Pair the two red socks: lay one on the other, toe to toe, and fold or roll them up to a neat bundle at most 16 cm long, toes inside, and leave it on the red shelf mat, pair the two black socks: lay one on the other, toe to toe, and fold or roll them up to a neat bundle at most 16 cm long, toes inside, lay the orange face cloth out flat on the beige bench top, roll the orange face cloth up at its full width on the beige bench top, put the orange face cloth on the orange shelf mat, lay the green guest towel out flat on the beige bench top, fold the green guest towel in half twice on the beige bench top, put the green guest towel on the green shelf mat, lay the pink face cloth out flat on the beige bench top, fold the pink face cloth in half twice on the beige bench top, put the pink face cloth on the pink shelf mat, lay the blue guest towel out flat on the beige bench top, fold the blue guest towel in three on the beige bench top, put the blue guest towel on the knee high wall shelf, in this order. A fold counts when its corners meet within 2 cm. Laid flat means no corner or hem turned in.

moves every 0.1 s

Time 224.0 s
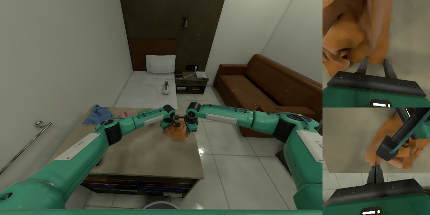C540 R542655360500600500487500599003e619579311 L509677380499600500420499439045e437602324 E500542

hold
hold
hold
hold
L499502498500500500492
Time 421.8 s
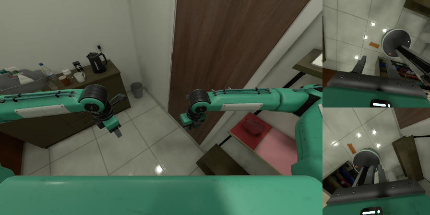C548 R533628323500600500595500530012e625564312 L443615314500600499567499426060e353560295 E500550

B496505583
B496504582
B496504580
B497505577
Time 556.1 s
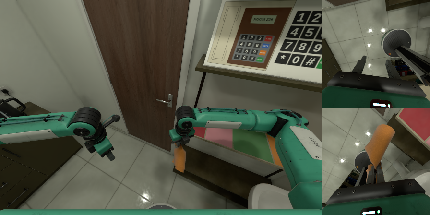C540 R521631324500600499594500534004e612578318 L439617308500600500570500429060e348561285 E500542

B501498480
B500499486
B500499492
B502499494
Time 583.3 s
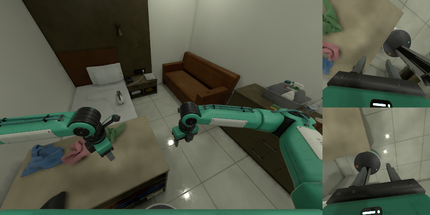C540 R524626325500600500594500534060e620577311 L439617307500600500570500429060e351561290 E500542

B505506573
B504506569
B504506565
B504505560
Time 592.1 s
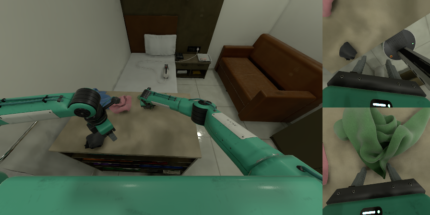C548 R472673399497594534600500509062e546596327 L439615309500600500570500429060e349558288 E500550

hold
hold
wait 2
R501498499500500500490
R502498500500500500479
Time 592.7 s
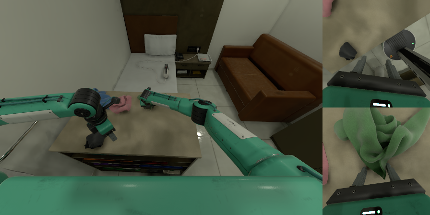C548 R472673399497594534600500509047e546596327 L439615309500600500570500429060e349558288 E500550

hold
R502499501500500500490
R502499501
R502498500500500501497
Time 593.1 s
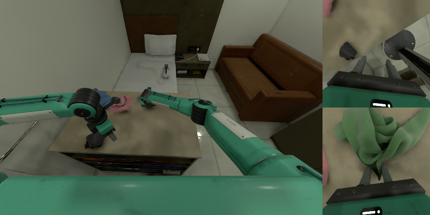C548 R472673400497594534600500509028e546596327 L439615309500600500570500429060e349558288 E500550

hold
R501499499500500500490
R500499499500500500490
L501499499
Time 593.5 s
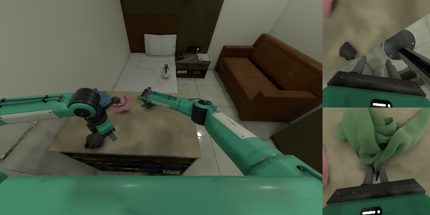C548 R472673400497594534600500509018e546596327 L439615309500600500570500429060e349558288 E500550

R501499499
R502499499500500500491
hold
hold
hold
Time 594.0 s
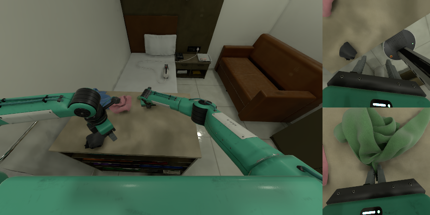C548 R472673400497594534600500509009e546596327 L439614310500600500570500429060e349558289 E500550

R501499499500500500495
hold
hold
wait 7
R501492498
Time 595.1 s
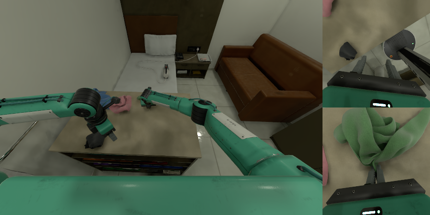C548 R472673400497594534600500509005e546596327 L439614310500600500570500429060e349558289 E500550

R502486497e505492504
R503484497
R505484497501500500500
R506476493502499500500
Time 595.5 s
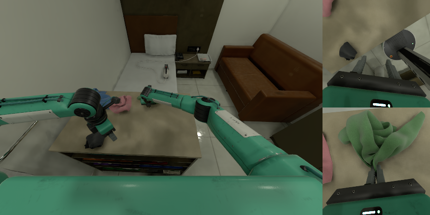C548 R473667399497594535600500509005e550593329 L439614310500600500570500429060e349558289 E500550

R508467489503498500500
R510462488504498501500e528484507
R511461487505498501500e527483507
R511461487505497500500e525484505
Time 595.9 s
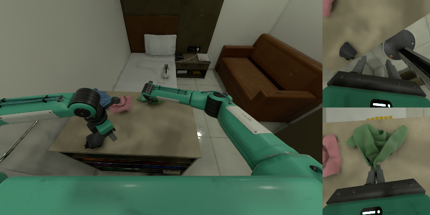C548 R477652395495591540599500512005e562587332 L439615309500600500570500429060e349558289 E500550

R510462487504497500500e523485504
R510461487504498501500e522484503
R511464488504498501500e520485502
R507477492
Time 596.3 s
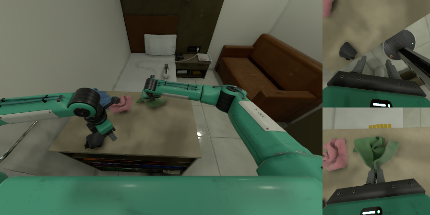C548 R481636389492588546599501516005e573580333 L439614310500600500570500429060e349558288 E500550

R503492497
hold
hold
hold
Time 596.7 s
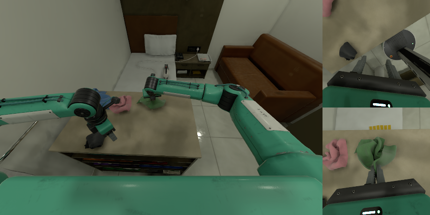C548 R481635389492588546599500516005e574579333 L439615310500600500570500429060e349558288 E500550

hold
hold
hold
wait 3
R505483495503498500500
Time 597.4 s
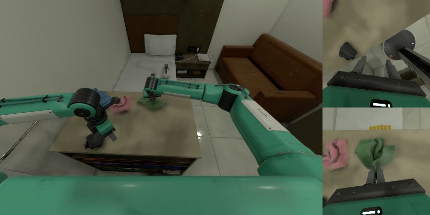C548 R481635389492588546599500516005e573579333 L439615310500600500570500429060e349558288 E500550

R508468491506496501500
R511461489507496502500
R511462489506497502500e519483500
R510461490506497501500e517481500
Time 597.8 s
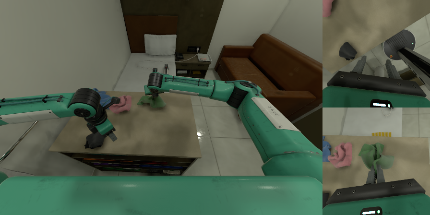C548 R485620385488584554598501521005e582573333 L439614310500600500570500429060e349558289 E500550

R509462490506496501500e516483499
R508463489506496501500e516484498
R509463489506496502500e517484497
R509462489506496502500
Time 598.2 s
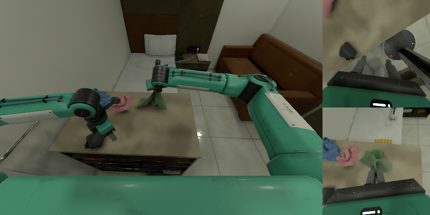C548 R488604381483578560596500526005e589566332 L439615310500600500570500429060e349559288 E500550

R510461489507496502500
R510462488507495502500
R510461487507494503500
R510461487507493503500e523485492
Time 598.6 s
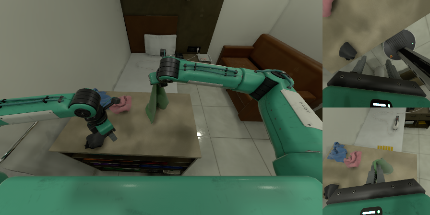C548 R492588376476571566594501533005e597560330 L439615310500600500570500429060e349559288 E500550

R510460488508493504500e523484491
R510460487508493504500
R510461487508493504500
R509460487508492503500
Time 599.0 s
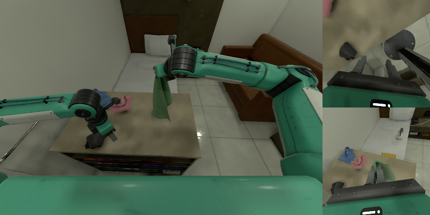C548 R496571371465561571590501543005e606555326 L439615310500600500570500429060e348559288 E500550

R510460487507493503500
R509460487507493504500e519487488
R508463488507493504500
R506476492505495502500
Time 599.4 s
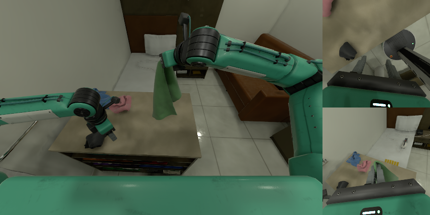C548 R500553366455551573585500552005e614548321 L439614310500600500570500429060e348558289 E500550

hold
R500499499
hold
hold
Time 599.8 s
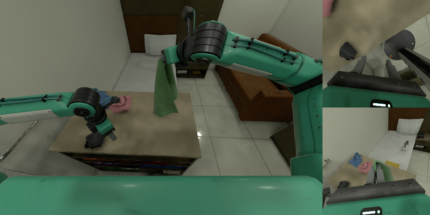C548 R500551366454550573584500554005e615547320 L439614310500600500570500429060e348558289 E500550

hold
hold
R501499498
hold
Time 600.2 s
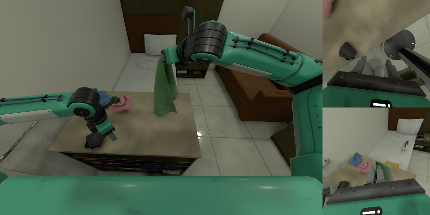C548 R500551365454550573584500554005e615547320 L439614310500600500570500429060e348558289 E500550

hold
hold
hold
hold
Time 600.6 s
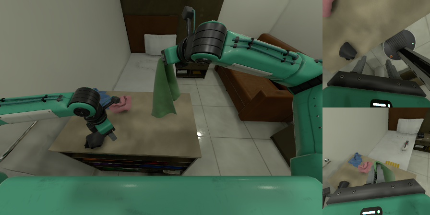C548 R500551365454550573584500554005e615547320 L439614310500600500570500429060e348558289 E500550

hold
hold
hold
hold
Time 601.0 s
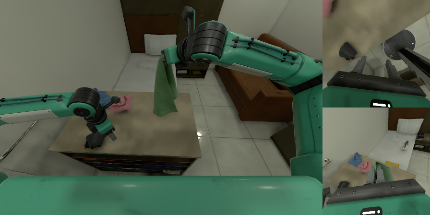C548 R500551365454550573584500554005e615547320 L439614310500600500570500429060e348558288 E500550

hold
hold
hold
hold
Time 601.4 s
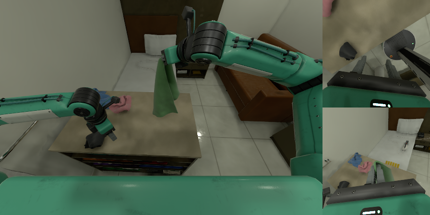C548 R500551365454550573584500554005e615547320 L439614310500600500570500429060e348558288 E500550

hold
hold
hold
hold
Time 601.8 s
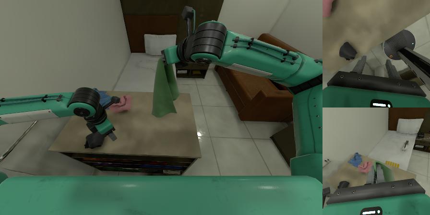C548 R500551365454550573584500554005e615547320 L439614310500600500570500429060e348558289 E500550

hold
hold
hold
hold
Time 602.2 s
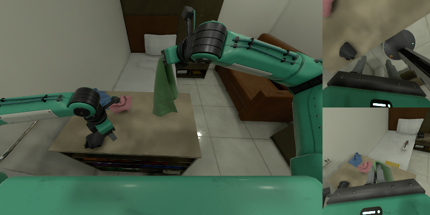C548 R500551365454550573584500554005e615547320 L439614310500600500570500429060e348558289 E500550

hold
hold
hold
hold
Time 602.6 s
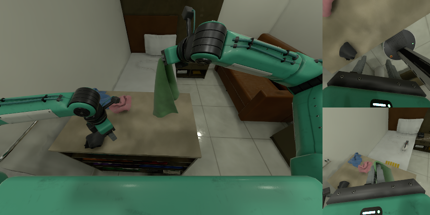C548 R500551365454550573584500554005e615547320 L439614310500600500570500429060e348558289 E500550

hold
hold
hold
hold
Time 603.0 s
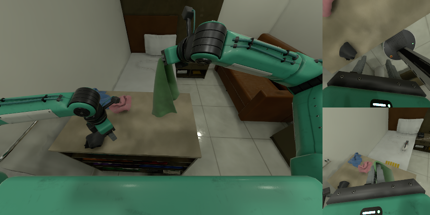C548 R500551365454550573584500554005e615547320 L439614310500600500570500429060e348558289 E500550

hold
hold
hold
hold
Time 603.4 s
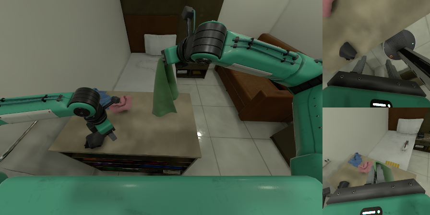C548 R500551365454550573584500554005e615547320 L439614310500600500570500429060e348558289 E500550

hold
hold
hold
hold
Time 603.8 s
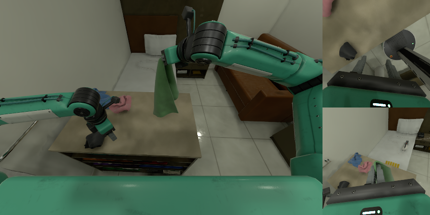C548 R500551365454550573584500554005e615547320 L439614310500600500570500429060e348558289 E500550

hold
hold
hold
hold
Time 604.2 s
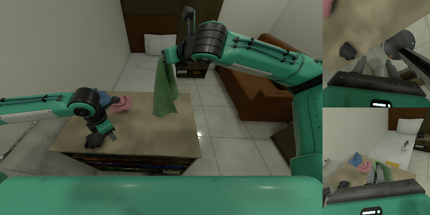C548 R500551365454550573584500554005e615547320 L439614310500600500570500429060e348558289 E500550

hold
hold
hold
hold
